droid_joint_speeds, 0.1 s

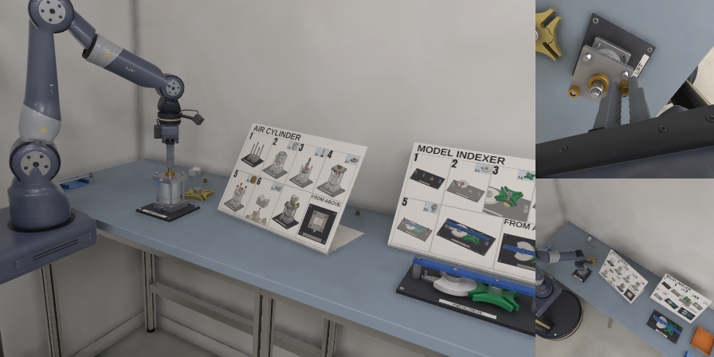R joints 31 16 101 0 63 -164, 365 -179 161, 0 1 -100, -72 -69 0, 12. Torso joints 501. Base. Camera -584 -1074 523, 82 48 -30, 52 -85 5

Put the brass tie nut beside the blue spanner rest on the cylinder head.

[0.01, 0.08, 0.13, 0.00, -0.20, -0.01, 1.00, 0.000, 0.000, 0.000, 0.00]
